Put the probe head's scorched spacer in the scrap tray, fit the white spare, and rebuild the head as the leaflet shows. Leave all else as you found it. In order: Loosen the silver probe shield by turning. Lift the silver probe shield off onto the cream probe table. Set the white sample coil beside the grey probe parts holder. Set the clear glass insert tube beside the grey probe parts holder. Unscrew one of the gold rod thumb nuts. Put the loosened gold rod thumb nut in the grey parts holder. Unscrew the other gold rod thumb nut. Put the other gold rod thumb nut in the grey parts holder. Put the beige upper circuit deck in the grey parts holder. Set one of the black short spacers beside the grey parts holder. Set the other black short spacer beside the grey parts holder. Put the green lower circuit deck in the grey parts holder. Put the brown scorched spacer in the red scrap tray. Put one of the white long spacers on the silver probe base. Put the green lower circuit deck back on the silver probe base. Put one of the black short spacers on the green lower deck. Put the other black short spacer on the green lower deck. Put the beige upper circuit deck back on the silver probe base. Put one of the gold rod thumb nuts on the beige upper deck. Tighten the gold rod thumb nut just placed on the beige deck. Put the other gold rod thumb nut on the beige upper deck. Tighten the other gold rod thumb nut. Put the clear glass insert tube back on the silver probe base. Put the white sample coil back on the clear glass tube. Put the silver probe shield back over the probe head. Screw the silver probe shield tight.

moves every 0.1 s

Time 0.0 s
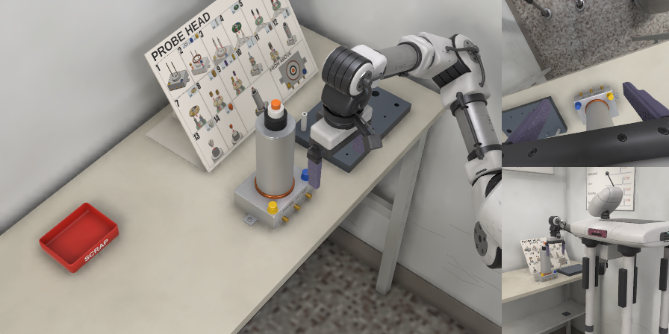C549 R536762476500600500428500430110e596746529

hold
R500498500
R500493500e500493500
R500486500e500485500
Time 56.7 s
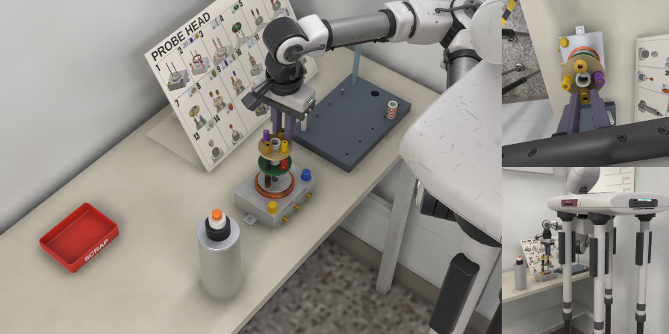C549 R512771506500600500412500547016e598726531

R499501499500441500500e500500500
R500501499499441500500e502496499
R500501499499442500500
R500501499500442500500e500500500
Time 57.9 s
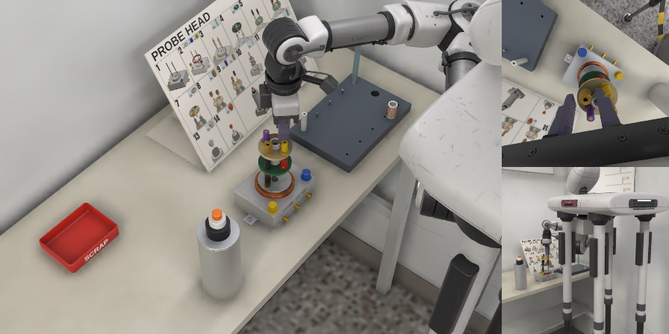C549 R512771506500600500508500400031e597728532

hold
hold
R500499500500504500500
R500497500500525500500
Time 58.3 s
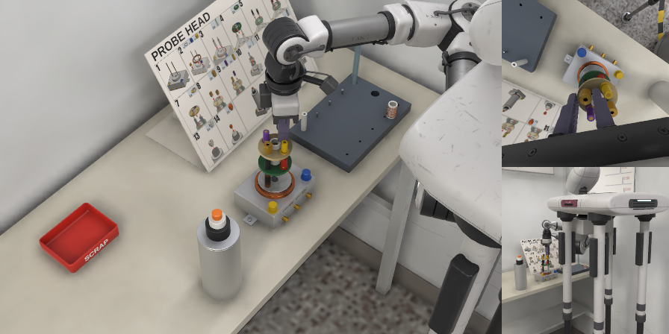C549 R512771506500600500501500400022e597728532

R500495500500547500500
R500496500500558500500
R500498501500560500500e505477495
R500499501500560500500
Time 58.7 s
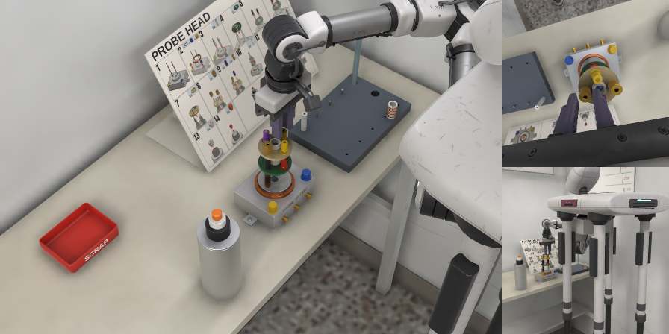C549 R512770506500600500434500425022e599720530

R500500500500560500500
R500500500500560500500
R500500500500560500500
R500500500500560501500e502490496
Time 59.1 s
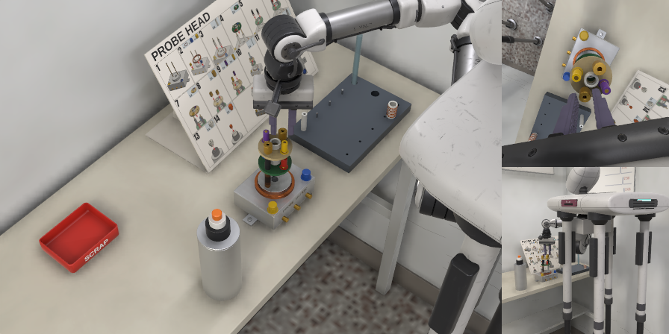C549 R512770506501600501401500514022e599710527

R500500499500560501500e502495498
R500500500500560500500e501502501
R500500500500560500500e500500500
R500501500500560500500e501498499
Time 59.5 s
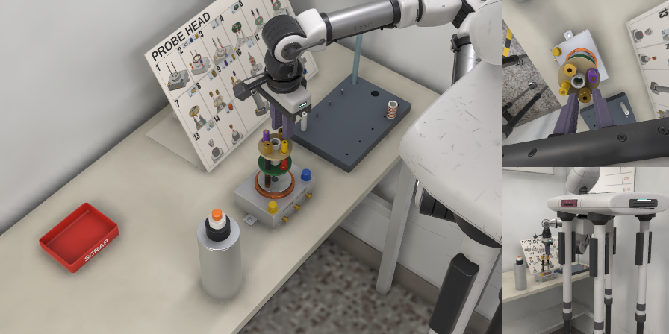C549 R512770506500600500449500586022e599710527

R500500500500560500500e501497499
R500500500500560500500e501500500
R500500500500560500500e501500500
R501500500500560500500e501500500
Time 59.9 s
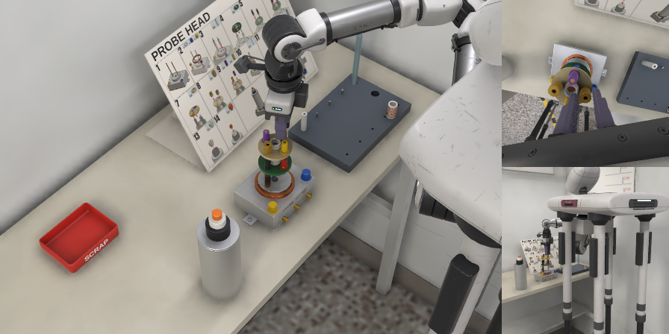C549 R512770506500600500534500594022e600709527

R500500500500561500500e501500500
R500500500500561500500e500501500
R500500500501560500500e500502501
R500500500501560500500e499499500
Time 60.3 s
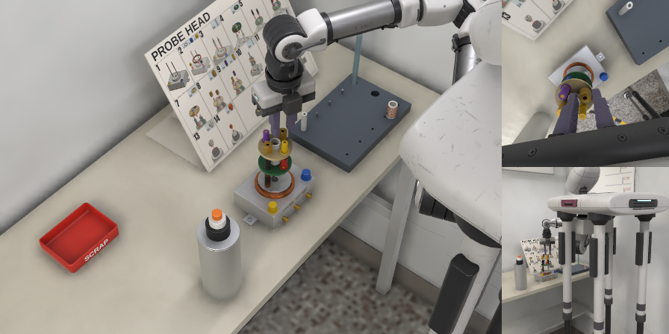C549 R512770506500600500595500533022e600709527

R500501499500560500500e500500500
R501502500500560500500e501501500
R501502500500560500500e501502501
R501503500500560500500
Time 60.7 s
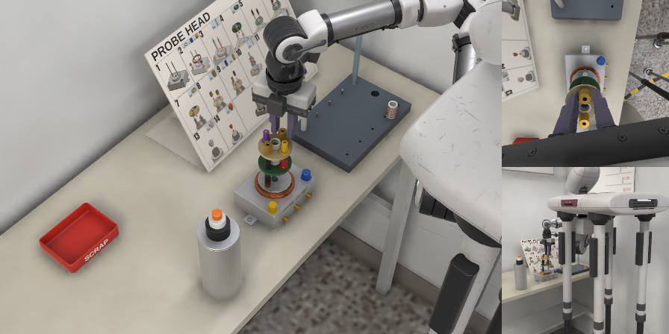C549 R512771506500600500585500447022e600709527

R500504500500556500489
R500502501500537500500e500489495
R499501501500516500500
R499500500
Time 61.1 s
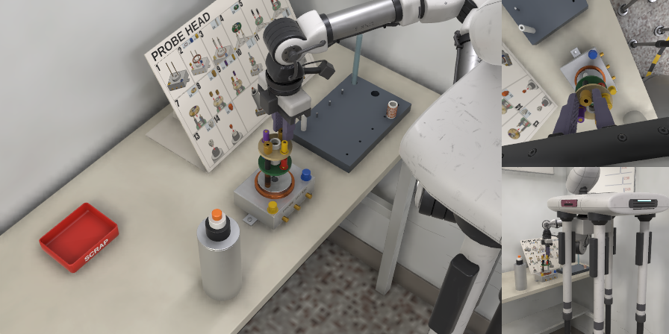C549 R512772506500600500553500415019e600705525

hold
hold
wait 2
R499499500500476500500
R499499500500451500500
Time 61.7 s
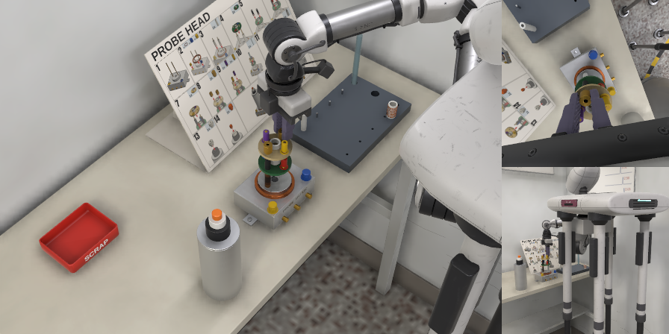C549 R512772506500600500564500423017e600706526

R499499500500440500500
R500499500500439500500
R500499500499439500500e498526508
R500499500499439500500
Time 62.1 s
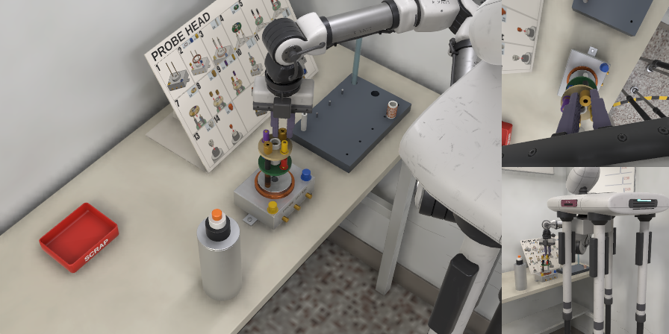C549 R512772506500600500599500490017e599716529

R500499500500440500500
R501499500500440500500
R501500500500440500500
R501500500500440500500
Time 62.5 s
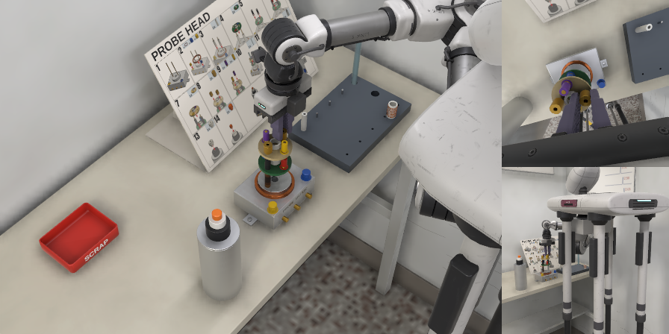C549 R512772506500600500562500578017e598724531

R501500500500440500500e500505501
R501499500500440500500e500501500
R501499501500440500500
R501499501500439500500e501497499
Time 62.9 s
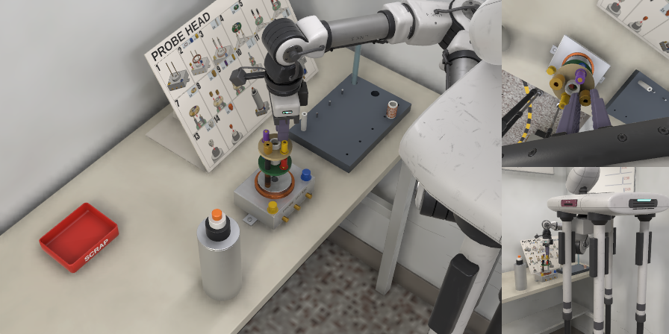C549 R512772506500600500479500598017e597727532

R501499501500439500500
R501499501500440500500e500501500
R501499501500440499500e500494499
R501499502500440500500
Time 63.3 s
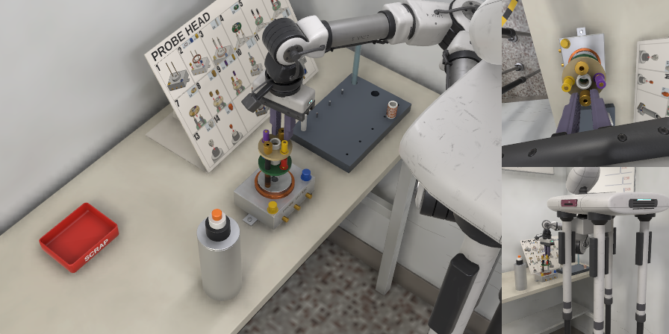C549 R512772506500600500411500545017e598726531

R500499502500440500500e501495499
R500499502501440500500e499495499
R500499502501440500500
R499499502501440500500e500498500
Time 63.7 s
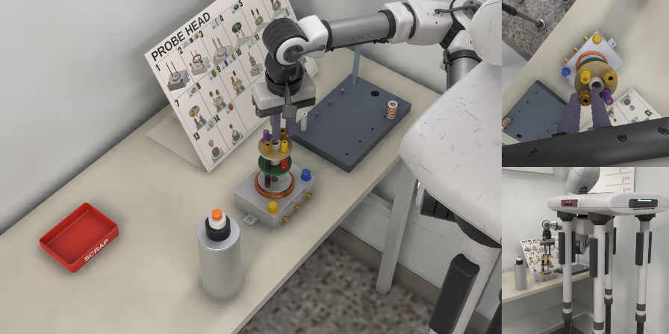C549 R512771506500600500409500459017e597727532

R499499501500440500500e501496500
R499499501500440500500
R499499501500440500500
R500499501500444501515
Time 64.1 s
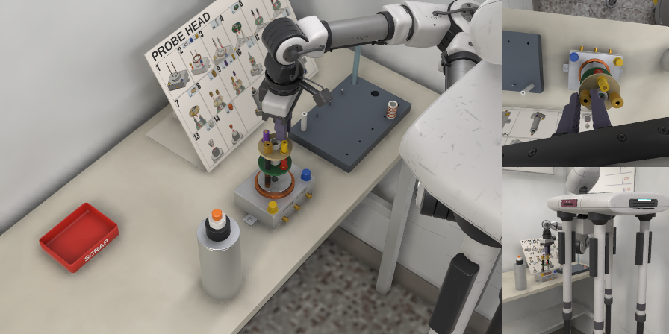C549 R512771506501600500474500403017e597729532

R500499501500464501506
hold
R499500500500498500500
hold
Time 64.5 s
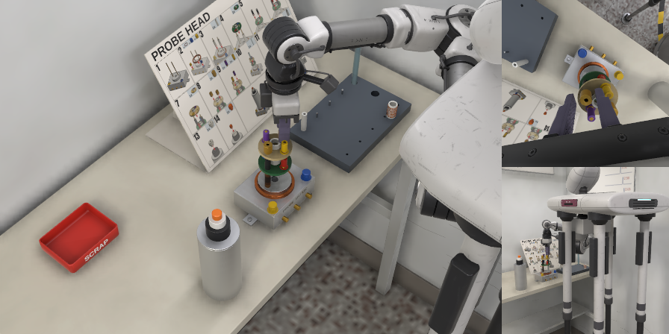C549 R512771506500600500506500400023e596732532

hold
R501499500500504500500
R500497500500525500500
R500495500500547500500
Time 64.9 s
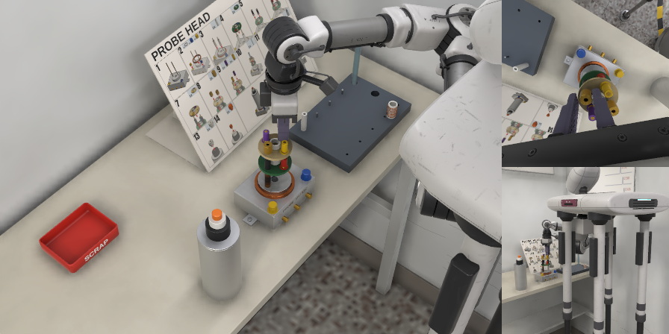C549 R512771506500600500491500400023e596730532

R500496500500558500500
R500499501500560500500
R500500501500560500500e505478495
R500500500500560500500
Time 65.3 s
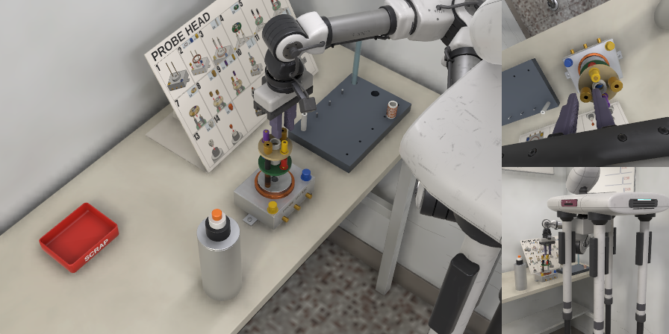C549 R512770506500600500425500434023e598722531

R500499499500560500500
R500499500500560500500
R500499500500560501500
R500500500500560501500
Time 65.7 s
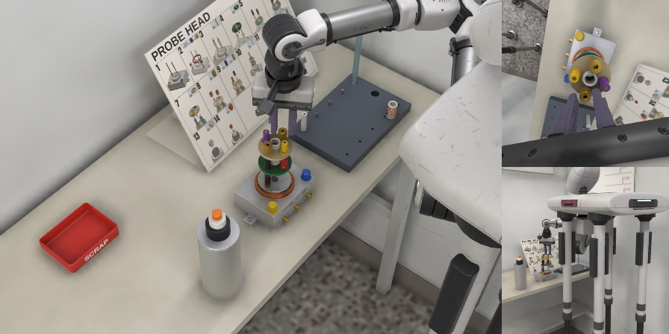C549 R512770506500600500404500527023e600713528

R500500499500560500500e501488496
R500500499500560500500e500494498
R500500500500560500500e500502501
R500500501500560500500e500500500
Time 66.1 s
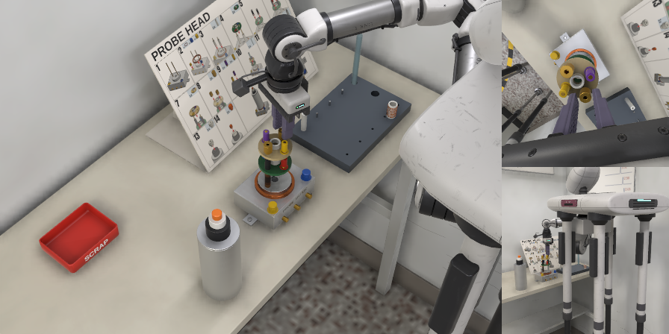C549 R512770506500600500450500587023e600709527

R500500500500560500500e500503501
R500500500500560500500e501499500
R500501500500560500500e501497499
R500501500500561500500e500498499
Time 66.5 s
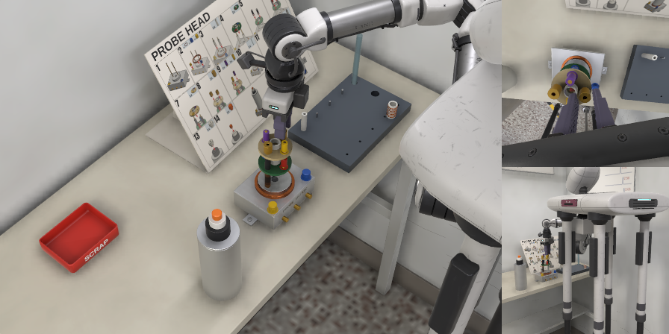C549 R512770506500600500545500589023e600709527

R500501499500560500500e500501500
R500500500500560500500e500501500
R500500500500560500500e499500500
R500500500500560500500e499500500
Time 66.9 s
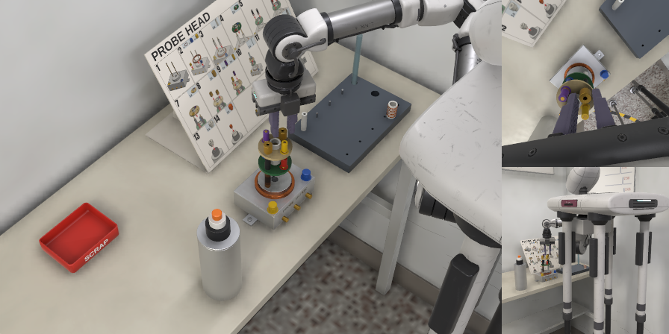C549 R512770506500600500598500521023e600709527

R500501500500560500500e499500500
R500503500500560500500e500503501
R500504500500560500500
R500504500500557499489e500485495
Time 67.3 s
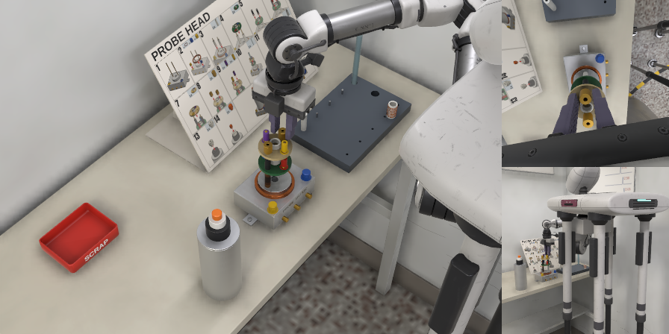C549 R512771506500600500578500437023e600708526

R500502500500537500500
R500501500500516500500
hold
hold
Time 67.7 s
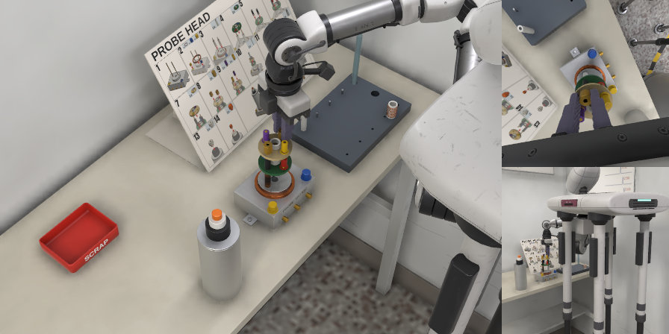C549 R512772506500600500552500415017e600705525

hold
hold
R500500500500475500500
R500500500500450500500
R500499500500440500500
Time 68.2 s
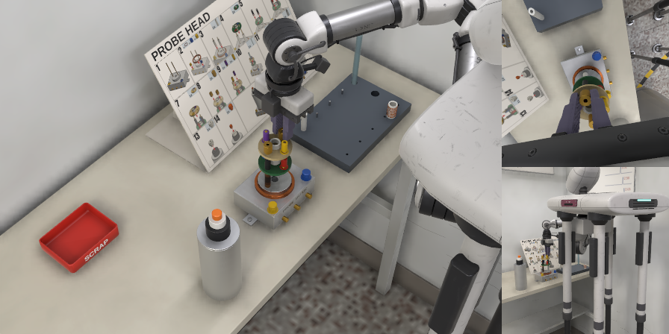C549 R512772506500600500579500438017e600709526

R500499500500440500500e498524508
R501499500500440500500
R501499501500440500500
R500499500500440500500
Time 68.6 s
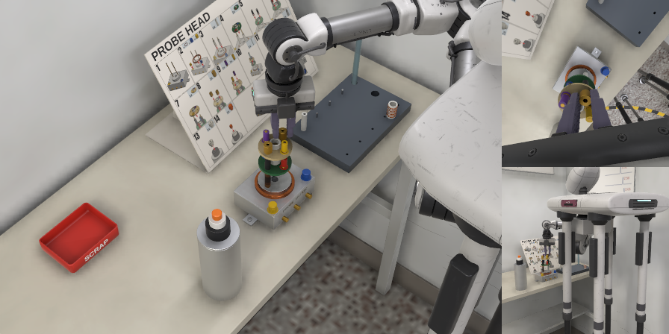C549 R512772506500600500598500522017e599718529

R500499500500440500500
R500499500500439500500e496521505
R500499500500439500500
R500499500500440500500e500503501
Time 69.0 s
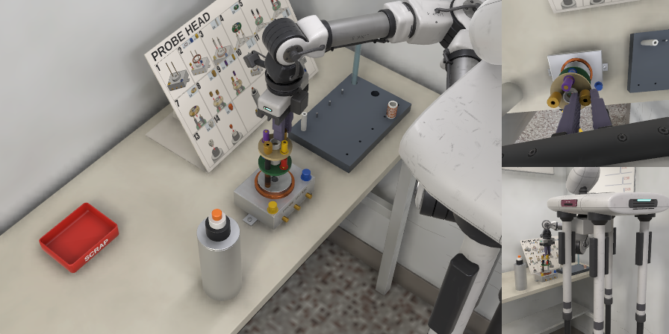C549 R512772506500600500544500590017e598726532

R500499500500440500500
R500499500500439500500e500504501
R500499500500439500500e501495499
R500499500500440500500
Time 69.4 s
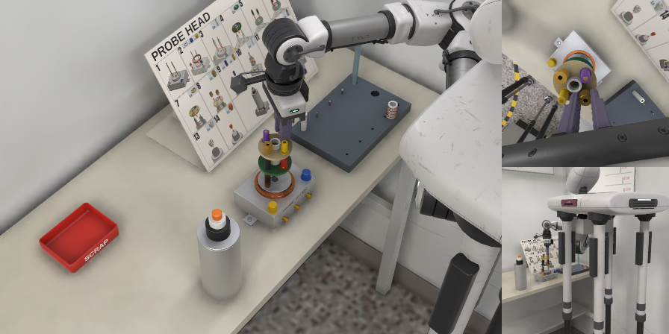C549 R512772506500600500458500591017e598726531

R500499500500440500500e498502500
R500499500500439500500e501495499
R500499500500439500500
R501499500500440500500e501497499
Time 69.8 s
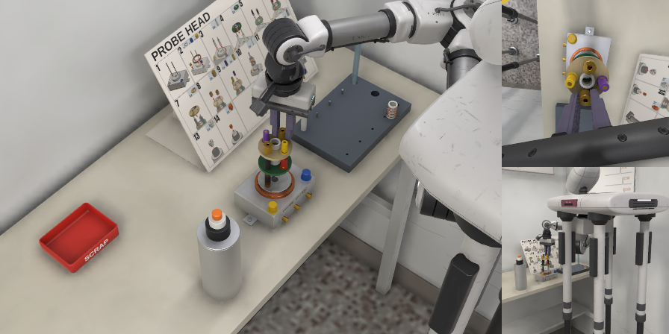C549 R512772506500600500403500524017e598726531

R501500500500440500500e501497499
R501499500500439500500
R501499500500439500500e500500500
R501499500500440500500e500496499
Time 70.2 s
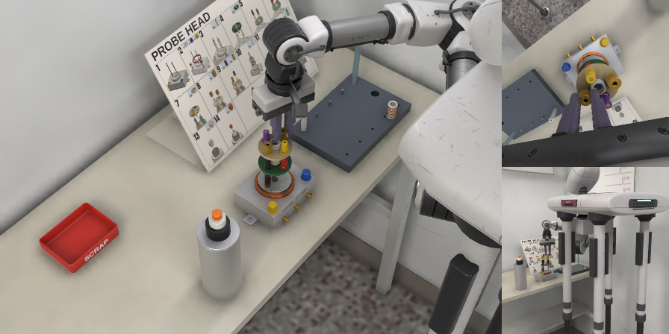C549 R512771506500600500420500440017e598726531

R501499500500440500500
R501499500500439500500
R500499500500443500515
R500499500500464500506
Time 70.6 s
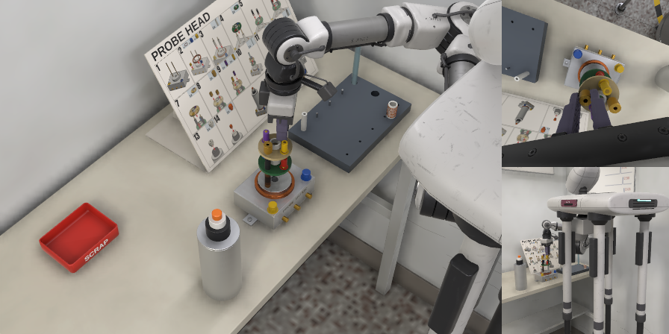C549 R512771506500600500495500400017e597731532

R500499500500487500500
hold
hold
hold
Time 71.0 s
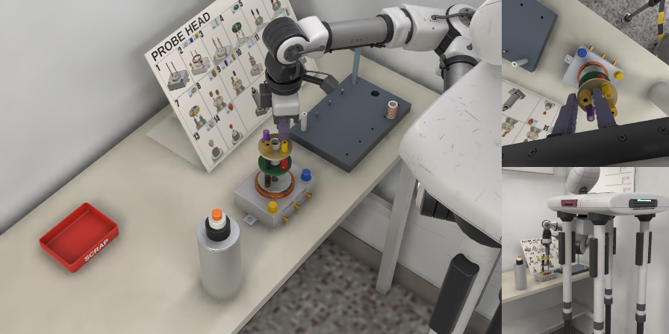C549 R512771506500600500506500400023e596732532

R500500500500504500500
R500497500500525500500
R500495500500547500500
R500496500500558500500
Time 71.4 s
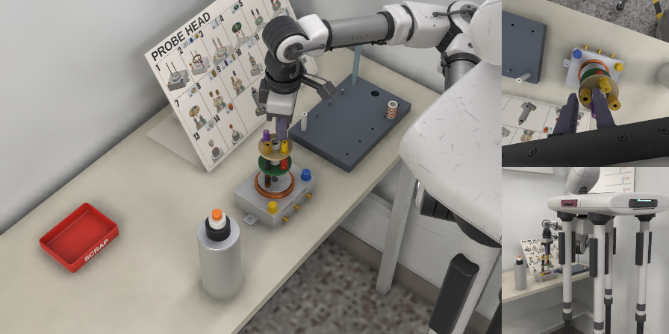C549 R512770506500600500482500402023e597728532

R500499500500560500500
R500500500500560500500
R500500500500560500500
R500500500500560500500
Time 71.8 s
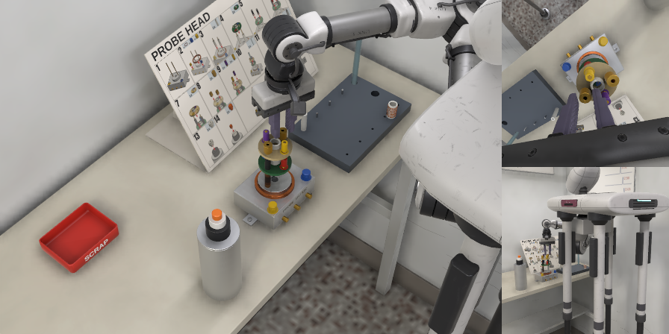C549 R512770506500600500408500461023e598720530

R500500500500560500500
R500500500500560500500
R500500500500560500500e504475492
R500500500500560501500e503487495
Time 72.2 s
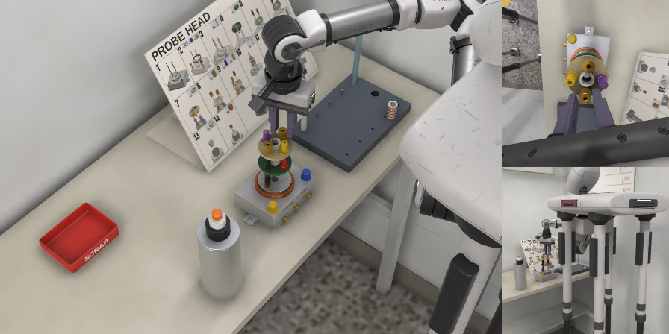C549 R512770506501600500412501547023e599710527

R501499500500560501500e501495497
R501500500500560500500e501498499
R500500500500560500500e500498499
R500500500500560500500e500500500
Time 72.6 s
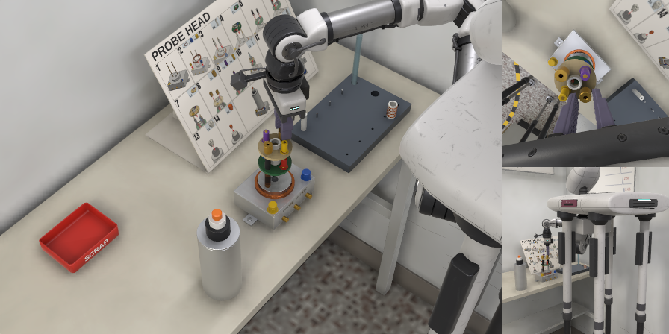C549 R512770506500600500481500598023e600709527

R500500501500560500500e500501500
R500500501500560500500e500501500
R500500500500560500500e500501500
R500500500500560500500e500500500
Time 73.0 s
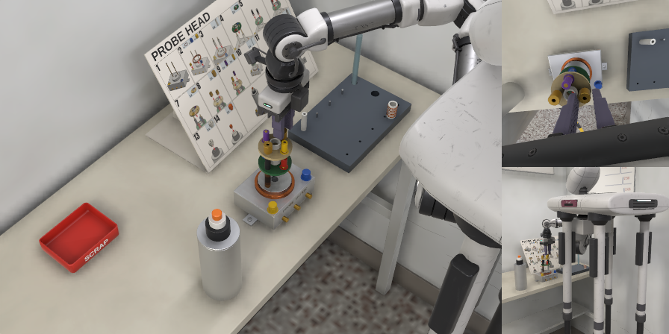C549 R512770506500600500564500577023e600709527

R500500500500560500500e498500500
R500500500500560500500e499500500
R500500500500560500500e498501500
R500501500500561500500e498501500
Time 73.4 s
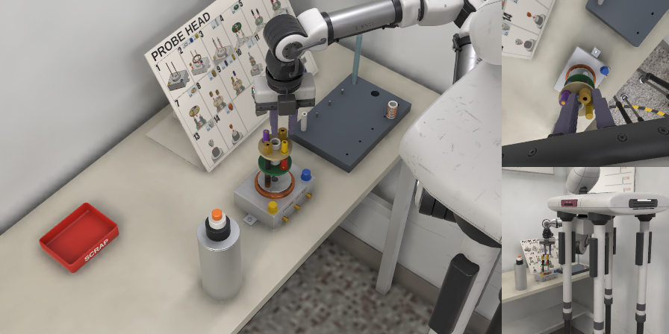C549 R512770506500600500600500499023e600709527

R500502500500561500500e498501500
R500504500500560500500
R500505500500556500489e499485494
R500503500500537500500e499489496
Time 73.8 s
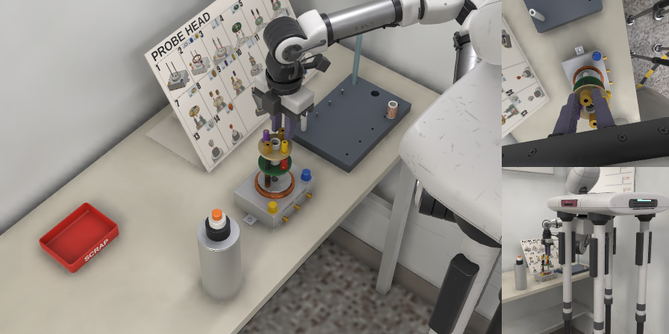C549 R512771506500600500564500423023e600706525

R500501499500516500500
hold
hold
hold
hold
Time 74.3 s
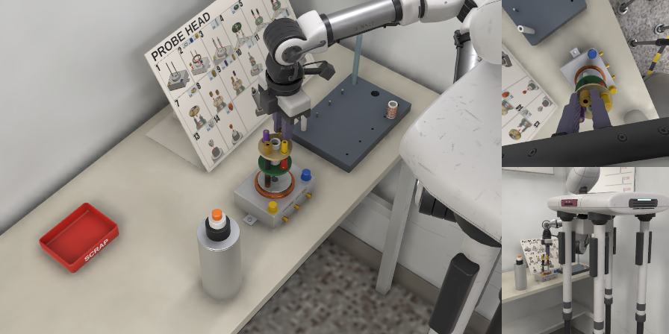C549 R512772506500600500552500415017e600705525

R500500500500475500500
R500500500500450500500
R500500500500440500500
R500500500500440500500e497525508
